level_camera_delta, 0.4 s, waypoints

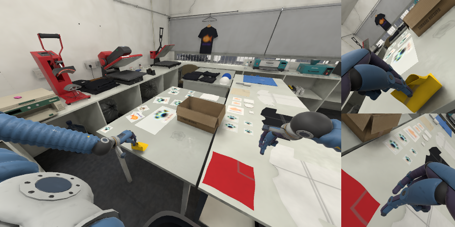R 444 447 374, -12 99 -4, 41 8 91, 17, tips 17 18 144, 15 67 142, 6 33 80, -9 31 70. L -243 571 529, 18 90 40, -37 43 -82, 0, tips 16 -29 145, 15 -44 144, 7 -37 72, -9 -35 58. Camera 649, 0 54 84, 100 1 0

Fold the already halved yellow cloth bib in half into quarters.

R500500501500500500502t498497499i500500501m500501501r500500500 L508514529465495515500t501467495i507532479m501500497r500500500
